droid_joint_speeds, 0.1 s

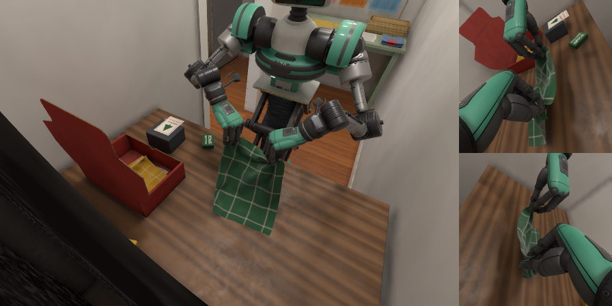R joints 58 24 -42 97 69 -78 -20, 513 3 178, 4 8 -100, 33 94 9, 0, tips 14 35 126, 22 50 125, 4 50 127, -13 47 121, -27 49 110. L joints 45 34 -20 100 75 -89 -35, 515 151 179, 4 -8 -100, -36 93 -9, 0, tips 15 -38 126, 21 -51 126, 4 -50 125, -13 -47 122, -28 -49 109. Torso joints 260. Base. Camera 1037 272 694, -63 -34 -70, -51 86 4

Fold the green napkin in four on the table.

[-0.14, 0.20, 0.09, 0.71, -0.27, -0.02, 0.72, 1.00, 0.000, 0.000, 0.000, 0.000, 0.000, 0.000, 0.000, 0.000, 0.000, 0.000, 0.000, 0.000, 0.000, 0.000, 0.000, -0.31, 0.22, 0.32, 0.66, 0.03, 0.06, 0.51, 1.00, 0.000, 0.000, 0.000, 0.000, 0.000, 0.000, 0.000, 0.000, 0.000, 0.000, 0.000, 0.000, 0.000, 0.000, 0.000, 0.000, 0.000, 0.000, 0.00]
